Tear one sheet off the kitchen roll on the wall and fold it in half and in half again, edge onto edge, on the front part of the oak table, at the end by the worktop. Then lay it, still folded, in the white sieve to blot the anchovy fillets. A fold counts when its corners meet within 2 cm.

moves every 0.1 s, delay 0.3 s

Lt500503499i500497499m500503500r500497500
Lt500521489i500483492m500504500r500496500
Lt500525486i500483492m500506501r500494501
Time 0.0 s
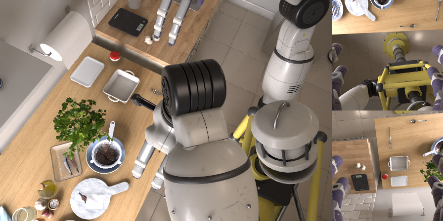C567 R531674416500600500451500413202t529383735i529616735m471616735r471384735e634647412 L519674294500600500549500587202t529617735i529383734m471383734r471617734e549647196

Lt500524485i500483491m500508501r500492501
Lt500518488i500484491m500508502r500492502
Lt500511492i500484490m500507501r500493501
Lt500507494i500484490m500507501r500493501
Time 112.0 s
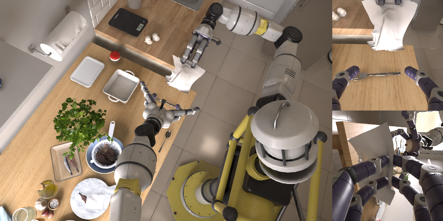C567 R563790445458530414487405473000t529493735i529517736m471514736r471489735e712772486 L536800391538547580590500457202t529659708i529336706m471415735r471557735e491701223

hold
hold
hold
hold
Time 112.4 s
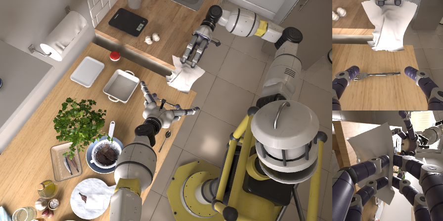C567 R563791445457526413488404477000t529493735i529517736m471514736r471489735e713773485 L537800391538547580590500457202t529659708i529336706m471415735r471557735e491700224

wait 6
L501500501
L504501507
R500500500502500499500 L509502515
R500500500503500498500 L515504524500501500500
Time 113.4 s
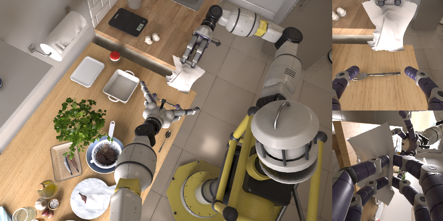C567 R563791445457527414488404476000t529493735i529517736m471514736r471489735e713773485 L537800391538547580590500457202t529659708i529336706m471415735r471557735e491700224

R500499500503500498500 L519505531
R500499500503500498500 L522506537
R500499500504500498500 L524506541501500501500
R500498499505500498500 L526506542e508518540
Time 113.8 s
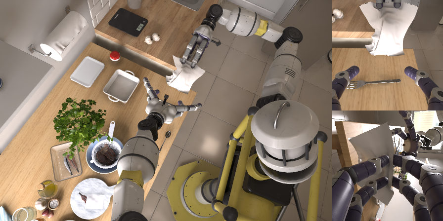C567 R564791445458530414486405473000t529493735i529517736m471514736r471489735e712773485 L541801399539547579590499456202t529659708i529336706m471415735r471557735e492702230

R500498499506500497500 L525508541501500500500e508520538
R500499500506500497500 L520517534e503527533
R499499500506500497500 L514524526e495534524
R499498499506500497500 L508525516e488537513
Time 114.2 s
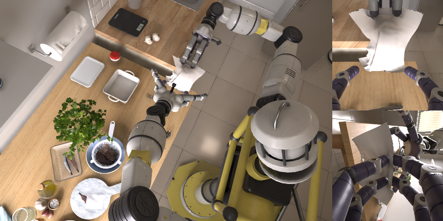C567 R564790445459537416483407467000t529493735i529517736m471514736r471489735e712772486 L552804417541547578589499454202t529659708i529336706m471415735r471557735e497705249

R499498499505500498500 L503521507e486533504
R500499499503500499500 L500516501e488525499
R500500499502500499500 L499512500e490519497
R500499500502500499500 L499510500e493514498
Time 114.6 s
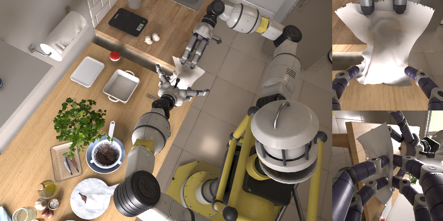C567 R563790445461546420479411459000t529493735i529517736m471514736r471489735e710771486 L557814427541547578589499454202t529659708i529336706m471415735r471557735e499714262

R500499500502500499500 L499507500e496510500
L500504499e498505500
Lr500501500e499502500
R499502500502500499500 L498503496r500502500
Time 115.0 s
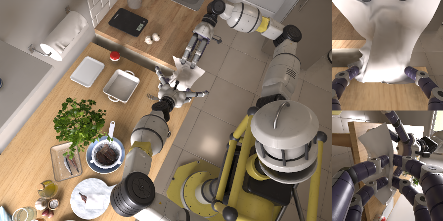C567 R563790445462550422478413456000t529493735i529517736m471514736r471489735e709770487 L557819428540547579589500455202t529659708i529336706m471415735r471556735e495722262

R500504500503500498500 L496503493r500503500
R500504499504500498500 L494503490m500499500
R500505500504500498500 L493503490r500503500
R500505500504500498500 L493503490
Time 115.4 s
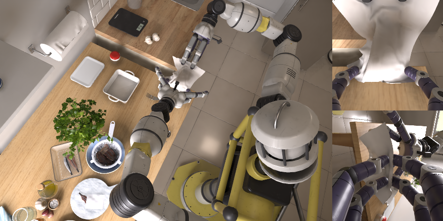C567 R564791445462552423477415454000t529493735i529517736m471514736r471489735e709770487 L556819427540546579589500455202t529659708i529336706m471414734r471557735e494723261

R500505500504500497500 L493503489
R500506500504500497500 L493503489
R499507500504499498500 L493503490
R499507500504499498500 L494503490499501501500
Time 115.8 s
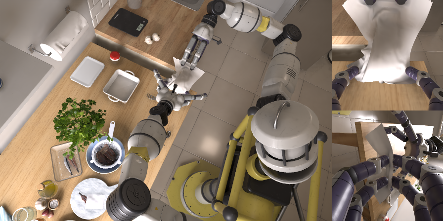C567 R564793445464557427474418449000t529493735i529517736m471514736r471489735e708769487 L554819423540546579589500455202t529659708i529336706m471414735r471559734e492724257

R500507500504500498500 L494503490
R500508500505500498500 L493503490m500501500r500496500
R500509500505500498500 L493503490r500494500
R500511500504500497500 L493503490m500502500r500492500
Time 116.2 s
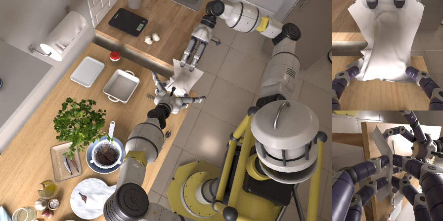C567 R564796445466562429473422444000t529493735i529517736m471514736r471489735e707768488 L552819419540546579589500455202t529659708i529336706m471414735r471560734e490723253

R500511500504500497500 L493503490r500492500
R499511500504500498500 L494503491
R499509500503500499500 L494503492m500501501r500499500
R500506500502500499500 L496503495
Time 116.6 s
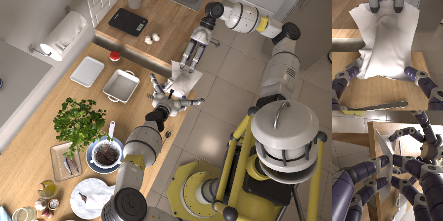C567 R564800445468567434470426439000t529493735i529517736m471514736r471489735e706768488 L550819415540546579589500455202t529659708i529336706m471414734r471556735e489722249

hold
hold
hold
hold
